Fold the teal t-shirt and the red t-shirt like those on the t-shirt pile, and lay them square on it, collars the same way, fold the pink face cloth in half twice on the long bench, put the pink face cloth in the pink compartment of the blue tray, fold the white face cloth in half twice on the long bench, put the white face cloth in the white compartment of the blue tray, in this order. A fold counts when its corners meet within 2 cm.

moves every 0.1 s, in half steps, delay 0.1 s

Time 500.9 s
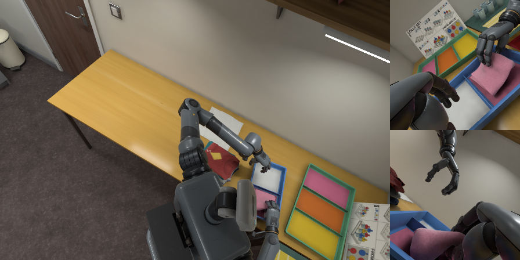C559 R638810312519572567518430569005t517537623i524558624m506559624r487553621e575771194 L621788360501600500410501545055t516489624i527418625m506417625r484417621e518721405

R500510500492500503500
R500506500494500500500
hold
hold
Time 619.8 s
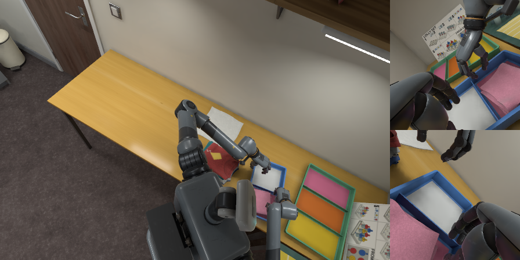C559 R650806322512599502534494594022t517528623i525566624m506567624r486568621e607767215 L623788357513599496407514535045t517484624i526422625m506423625r485422621e514724404

R499514496t501512497i500494498m500497499
R501516497t500499500i500501500m500501500
R500520500t500495502
R500522500t499492502m500502501
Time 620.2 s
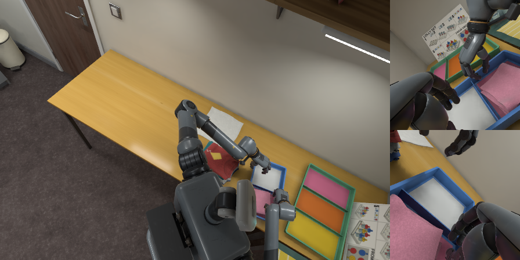C559 R650810321512599502535494593017t517532622i525564624m506566624r486568621e605768214 L623788357513599496407514535045t517484624i526422625m506423625r485422621e514724404

R499524498
R499524498
R499522498
R500518500
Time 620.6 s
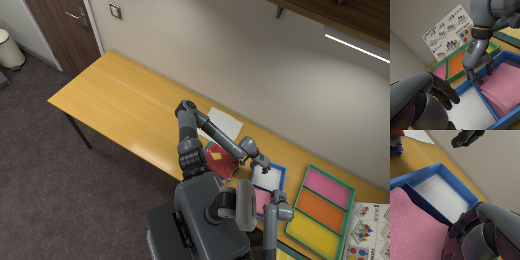C559 R650815321512599501535494593024t517526623i525567624m506567625r486568621e604769214 L623788357513599496407514535045t517484624i526422625m506423625r485422621e514724404

R500514500
R502512499
R502512499
R500508500
